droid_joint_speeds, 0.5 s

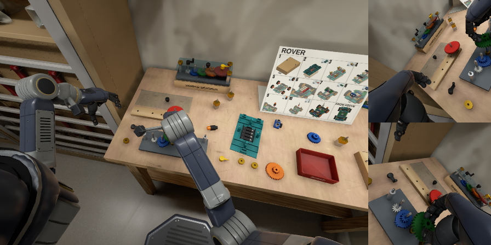R joints -59 28 14 86 -20 -79 21, 436 139 111, 0 0 -100, 93 37 0, 18, tips 15 31 123, 23 64 125, 5 64 125, -10 43 56, -22 42 51. L joints 79 37 -51 98 57 -91 -36, 439 387 163, 0 0 -100, -90 43 0, 90, tips 15 6 124, 24 -99 125, 7 -99 125, -10 -40 66, -21 -39 59. Torso joints 654. Base. Head 12 55. Camera 103 17 685, 56 12 -82, 21 -98 0

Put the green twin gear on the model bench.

[0.08, -0.08, 0.03, 0.17, 0.08, -0.06, -0.14, 0.97, -0.002, -0.001, 0.001, 0.000, 0.000, 0.000, 0.002, 0.000, -0.001, 0.000, 0.000, 0.000, 0.000, 0.000, 0.000, 0.00, 0.00, 0.00, 0.00, 0.00, 0.00, 0.00, 0.06, 0.000, 0.000, 0.000, 0.000, 0.000, 0.000, 0.000, 0.000, 0.000, 0.000, 0.000, 0.000, 0.000, 0.000, 0.000, 0.000, 0.000, 0.000, 0.000, 0.00, 0.00]
